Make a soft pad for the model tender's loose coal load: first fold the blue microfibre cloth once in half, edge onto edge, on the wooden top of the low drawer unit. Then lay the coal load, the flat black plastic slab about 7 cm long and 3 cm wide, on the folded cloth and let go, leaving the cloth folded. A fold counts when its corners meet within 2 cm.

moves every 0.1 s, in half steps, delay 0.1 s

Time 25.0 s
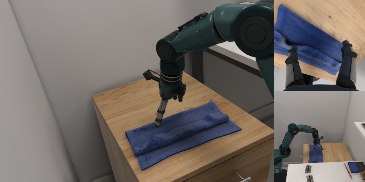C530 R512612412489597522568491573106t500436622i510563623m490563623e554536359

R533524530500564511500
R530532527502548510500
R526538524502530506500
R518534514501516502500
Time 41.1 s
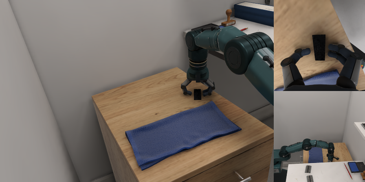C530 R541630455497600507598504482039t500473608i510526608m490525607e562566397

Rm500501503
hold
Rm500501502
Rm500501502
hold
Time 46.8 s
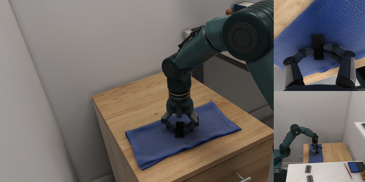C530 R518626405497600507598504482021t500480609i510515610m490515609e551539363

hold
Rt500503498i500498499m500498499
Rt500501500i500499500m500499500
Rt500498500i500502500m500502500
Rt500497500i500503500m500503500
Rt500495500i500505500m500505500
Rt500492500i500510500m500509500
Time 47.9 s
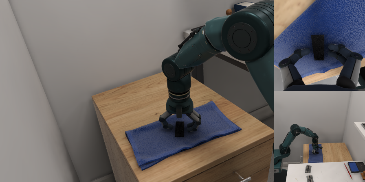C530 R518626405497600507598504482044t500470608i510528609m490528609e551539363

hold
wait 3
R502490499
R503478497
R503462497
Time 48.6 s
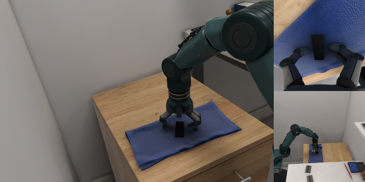C530 R518625405497600507598504482044t500470608i510529609m490528609e551539362

R502446495
R503434492
R506426489
R508428486
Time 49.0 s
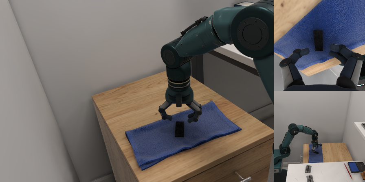C530 R518613403497600507598504482044t500470608i510529609m490528609e555535357

R507438484
R507450484
R506464489
R506478493
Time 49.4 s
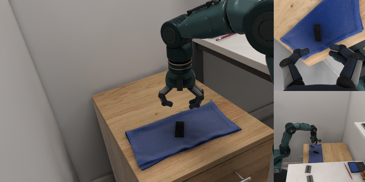C530 R519600400497600507598504482044t500470608i510529609m490528609e558533353

R503490497
hold
hold
hold
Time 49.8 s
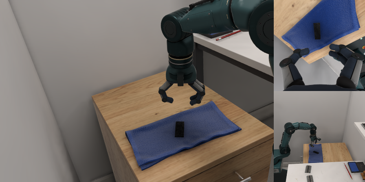C530 R519598400497600507598504482044t500470608i510529609m490528609e558533352

hold
hold
hold
hold
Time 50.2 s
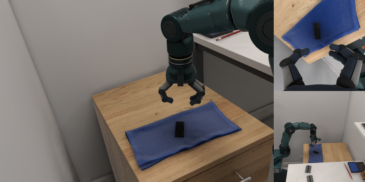C530 R519598400497600507598504482044t500470608i510529609m490528609e558533352

hold
hold
hold
hold
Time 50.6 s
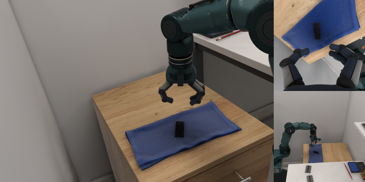C530 R519598400497600507598504482044t500470608i510529609m490528609e558533352

done
